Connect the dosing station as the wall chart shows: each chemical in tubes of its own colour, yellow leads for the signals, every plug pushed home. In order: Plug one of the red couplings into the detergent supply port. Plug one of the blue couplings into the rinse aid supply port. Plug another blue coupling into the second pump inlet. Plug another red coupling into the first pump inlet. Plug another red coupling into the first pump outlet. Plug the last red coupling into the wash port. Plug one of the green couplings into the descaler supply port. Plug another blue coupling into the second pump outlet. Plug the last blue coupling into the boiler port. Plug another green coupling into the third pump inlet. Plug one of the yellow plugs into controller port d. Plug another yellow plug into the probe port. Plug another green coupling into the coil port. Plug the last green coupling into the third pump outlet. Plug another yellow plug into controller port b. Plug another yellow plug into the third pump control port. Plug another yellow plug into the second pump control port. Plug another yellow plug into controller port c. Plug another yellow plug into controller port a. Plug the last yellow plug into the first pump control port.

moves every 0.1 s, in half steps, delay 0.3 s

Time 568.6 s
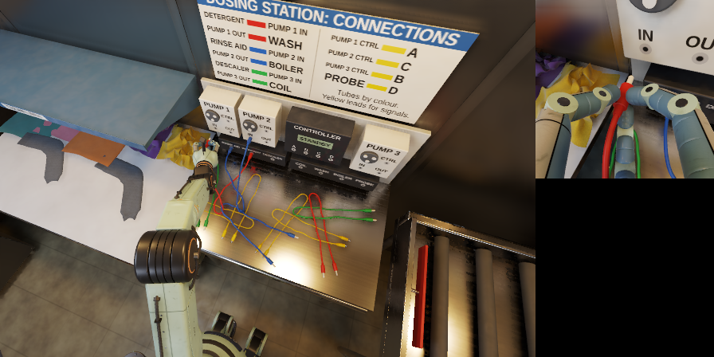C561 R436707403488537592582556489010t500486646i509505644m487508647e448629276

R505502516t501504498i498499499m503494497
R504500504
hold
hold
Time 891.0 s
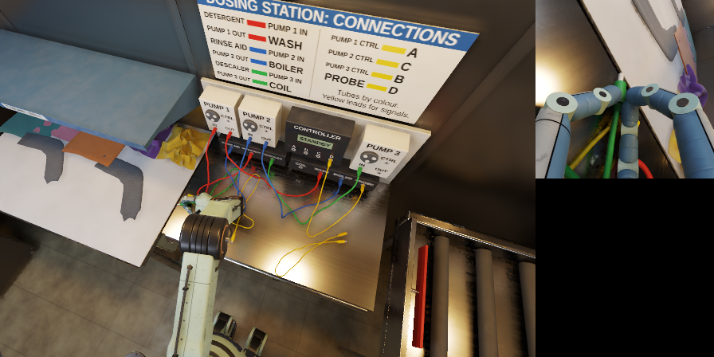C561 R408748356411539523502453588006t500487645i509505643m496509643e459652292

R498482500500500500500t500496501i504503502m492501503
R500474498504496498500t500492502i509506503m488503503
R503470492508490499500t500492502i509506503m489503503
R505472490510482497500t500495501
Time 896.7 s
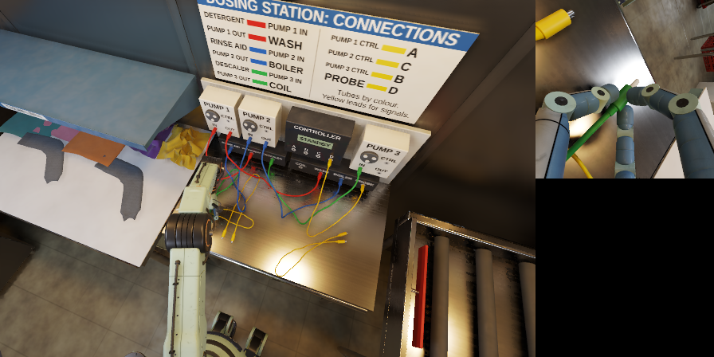C561 R432745329478571433407465493012t500485646i509506644m487508646e447658296

R546504476498496500500m503495498
R536508483i501501501m502496499
R523508492500496500500t500503499m501496499
R512506495
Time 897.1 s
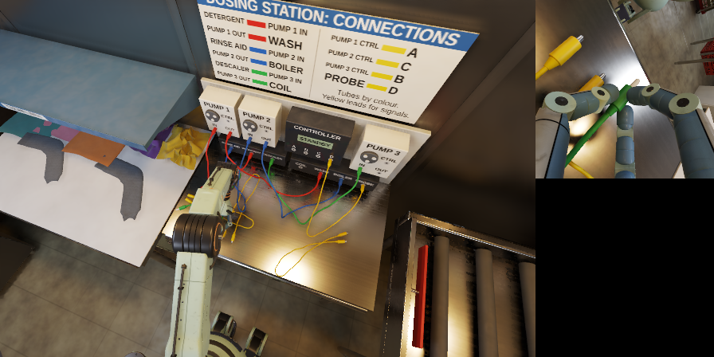C561 R446745323478571433407465493012t500485646i509506644m486508646e455652293

hold
hold
hold
R500504500492500501500t500501499m501498499
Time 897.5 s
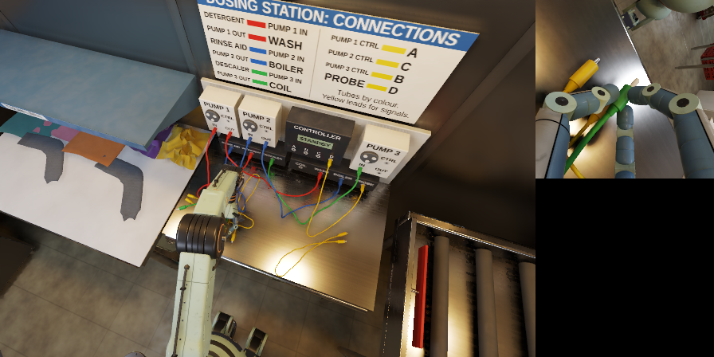C561 R450746321480570432407465491013t500485646i510506645m486508647e457652292

R500506500484500505500t500499500m501500500
R502506502480500504500m499500500
R502506502480500504500m500499500
R500508502479500506500
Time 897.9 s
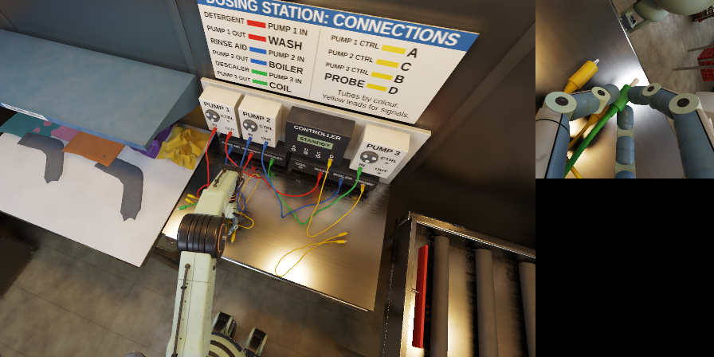C561 R450746320479567429407463492013t500485646i510506645m486509647e457653293

R500508502477500506500m500499500
R500506502482502504500t500501500
R500504500488502503500
R500502500494500501500i499499499
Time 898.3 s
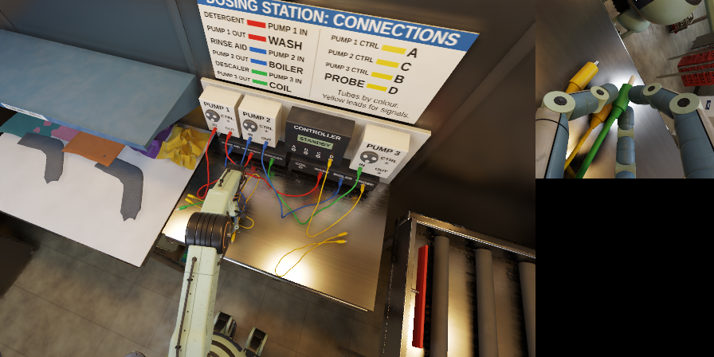C561 R450747321477555420409459498015t500484646i511507645m486509647e458664298

hold
Rm500499499
Ri498499499
Rt500502500i502501501
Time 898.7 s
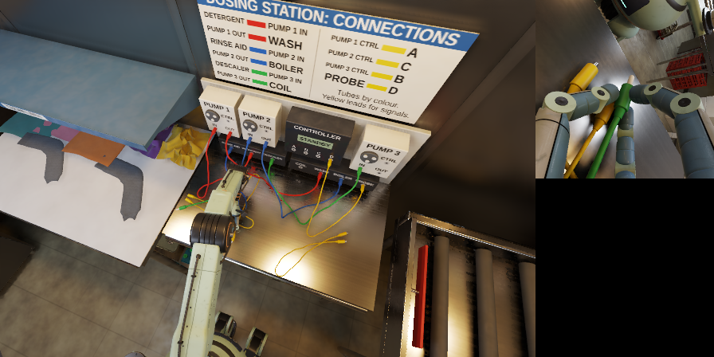C561 R450748321476548416410457502015t500485646i512507645m485509647e459671300

Rt500502499i499499500m504497498
R500502500t500505498i495497498m508495497
hold
Rt500503498i497498498m504497498
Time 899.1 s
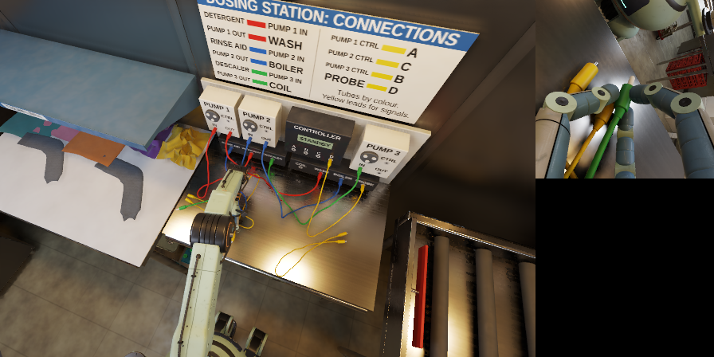C561 R450748321476548416410457502015t500485646i512507645m485509646e459671300

hold
Rt500503499
hold
hold
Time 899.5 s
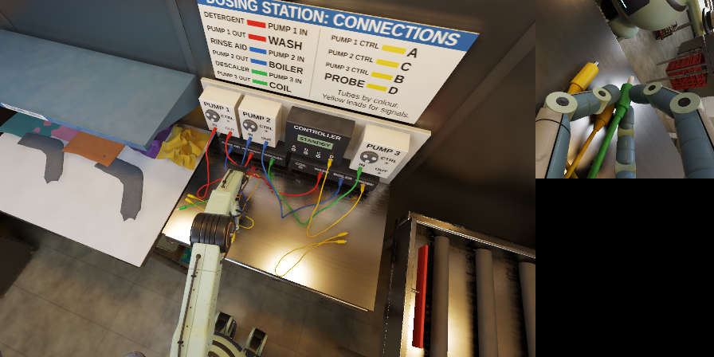C561 R450748321476548416410457502012t500486646i512507645m487508646e459671300

hold
R498502500500492500500t500502499i498499499m502498499
R498504500500484500500t500501500i499500500m501499500
R496504500500482500500t500500499i499500500m500499500
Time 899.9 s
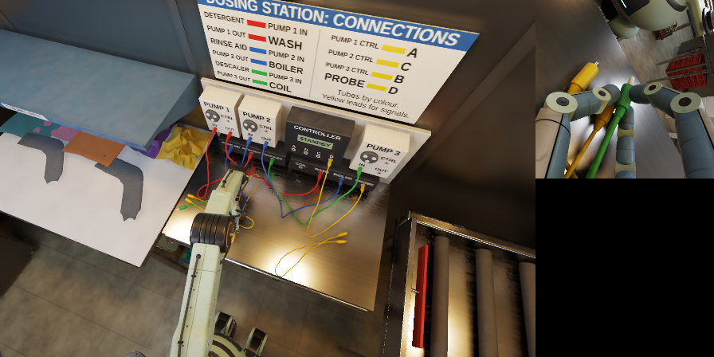C561 R450748321476548416410457502013t500486646i512507645m487508646e459671300

R498504500500484500500t500499500i499499500m500499500
R498504500500488500500t500499500
R498504500500492500500t500500501i499499499
hold
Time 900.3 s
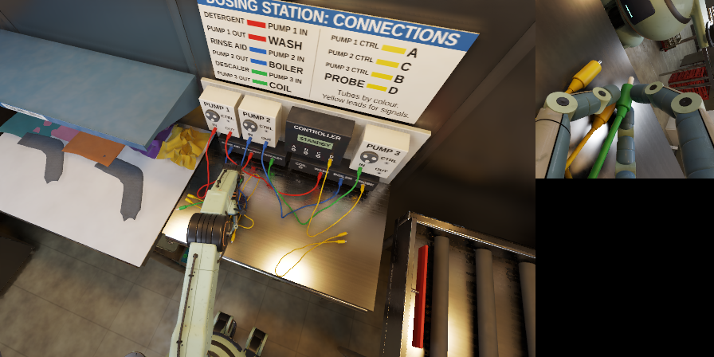C561 R450748321485548414410457492014t500486646i513507646m487509646e456672301

hold
Ri498498499
Ri497498499m501500499
Ri501501501m500499500
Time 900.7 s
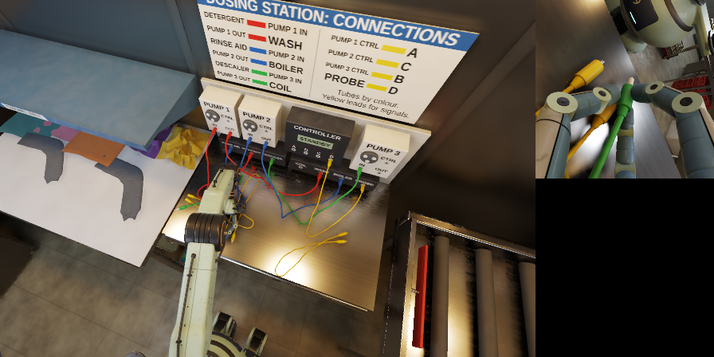C561 R450748321489548413410458488014t500486646i513508646m487509646e454673301

Rt500502499i498499499m503498498
Rt500505498i494497497m507495497
Rt500505498i493496497
Ri493496497
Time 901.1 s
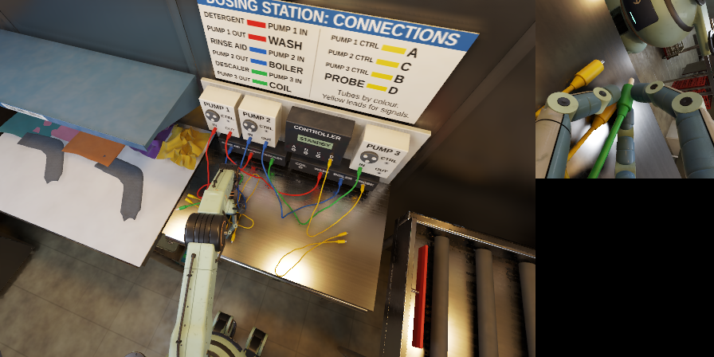C561 R450748321489548413410458488014t500487646i514508646m487509646e454673301

hold
hold
hold
hold
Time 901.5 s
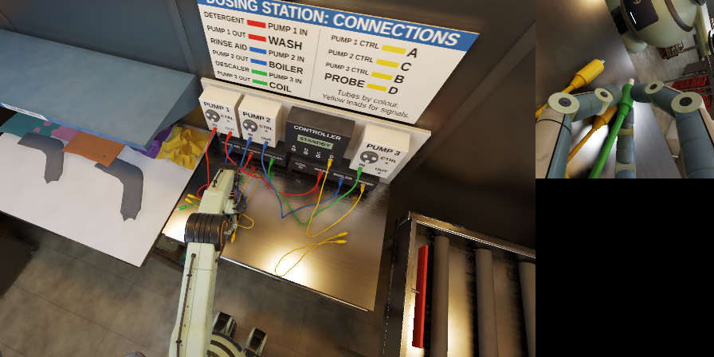C561 R450748321489548413410458488011t500488645i513507646m489508646e454673301

hold
hold
hold
hold
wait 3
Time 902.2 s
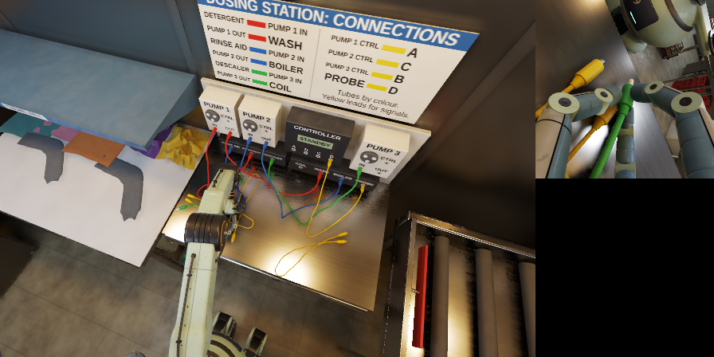C561 R450748321489548413410458488011t500488645i513507646m489508646e454673301

hold
hold
hold
hold
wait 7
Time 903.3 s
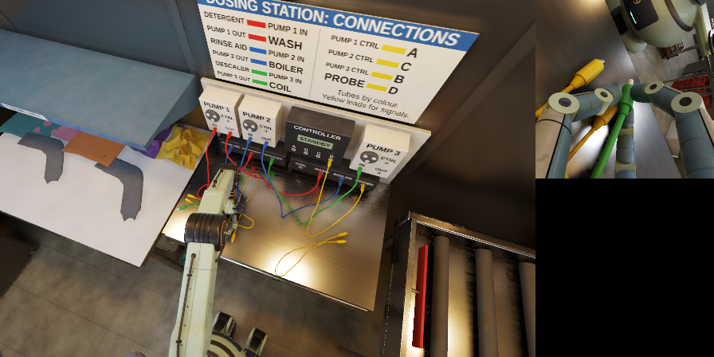C561 R450748321489548413410458488011t500488645i513507646m489508646e454673301

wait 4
R498494498
R496482496500504500500
R497468494502508500500t500503499i495499498m505497497
R499454494502512498500t500502499i496499499m504498498
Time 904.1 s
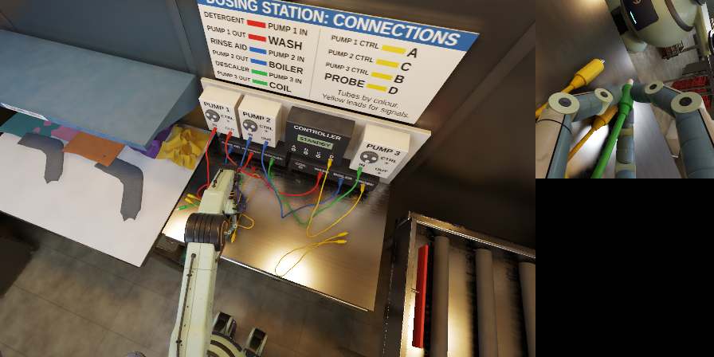C561 R450748320489548413410458488011t500488645i513507646m488508646e454673301

R495434492500520496500
R491420489501530494500
R489420491499534494500i496498498
R489424493497536494500t500504498m506497497
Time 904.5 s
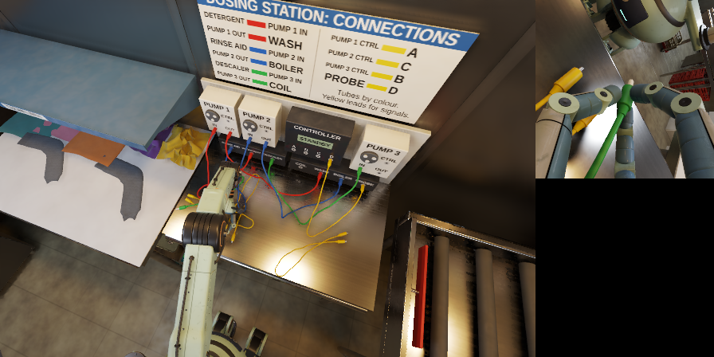C561 R449740319483549414409459494012t500487646i513507646m488507646e455666299

R489434493497538494500i495497497m507497496
R489436493494538496500i496498498m506497497
R490436495494538496500i495498497m507497496
R490438497494538496500i496498498m506497497
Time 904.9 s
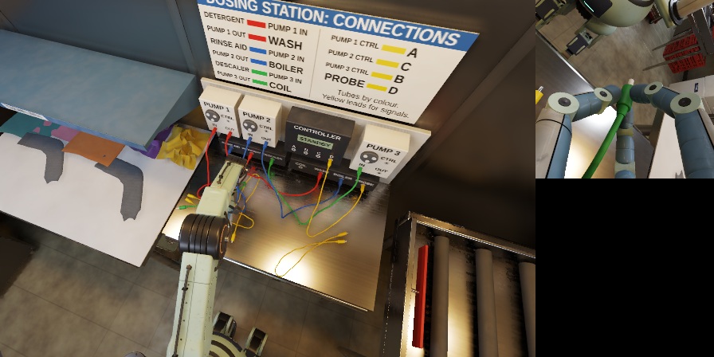C561 R446723317464550421409464518011t500487646i512507646m488507646e459652292

R490438495492538497500t500503499i497498499m505498498
R490436495490538499500i497499499
R490438497486536503500
R492444501485534507500i496498498m506496497
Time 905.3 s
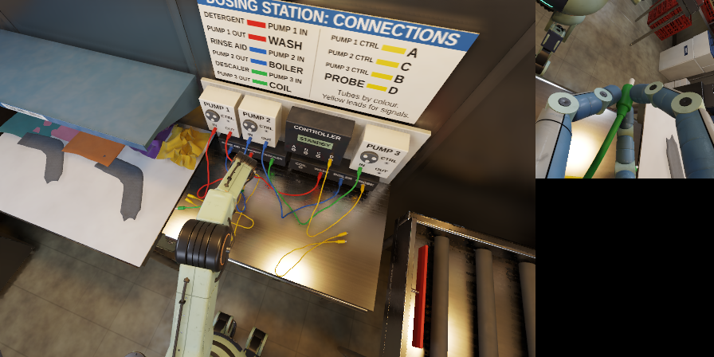C561 R443709317445548432417468545012t500487646i513507645m488508646e463640284

R492446503485534511500t500504498i495497498m507496496
R492444503485534513500t500503499i497499499m505497497
R490446503487532515500t500504498i497498499m506496497
R488448503487532517500t500503498i497499499m505497497
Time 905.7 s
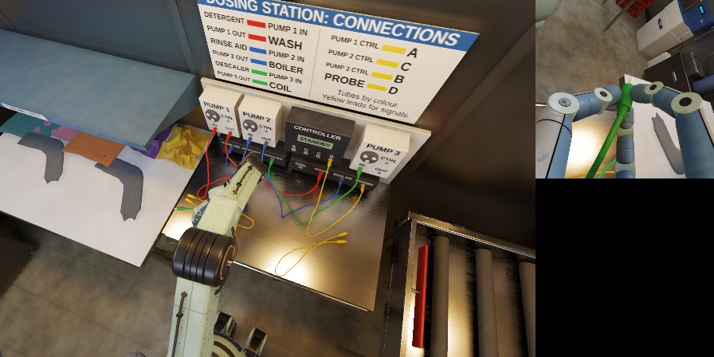C561 R440696317427541445433472569012t500487646i513507645m488508646e466632276

R488450503487532517500m506496497
R490446503489534517500t500504498i496498498m507495496
R490446503492532519500t500505498i495497498
R490444505494532520500m508495496
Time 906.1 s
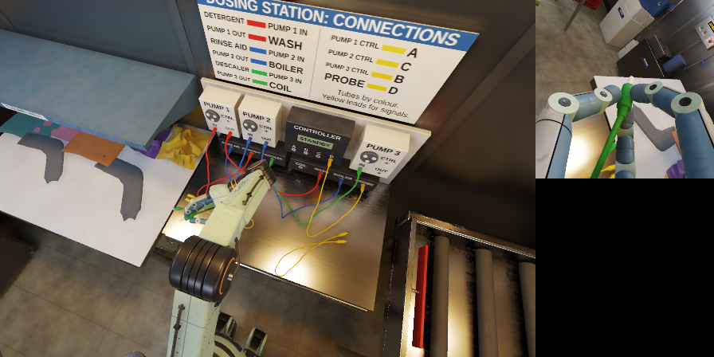C561 R437683318411527462456474586012t500487646i513507646m488508646e468627270

R490446505496532522500
R490450505498532522500
R489448509498532522500
R489446511498530524500
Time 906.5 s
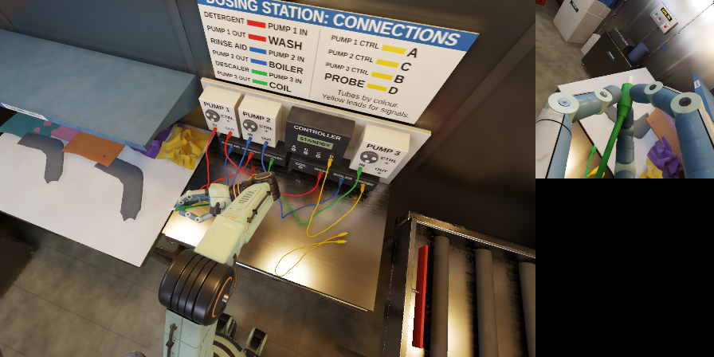C561 R435671320402512484482475595012t500488646i513507646m487508646e468620261

R489446511500530524500
R489444513504530524500
R487440515504530522500
R485436517504532522500
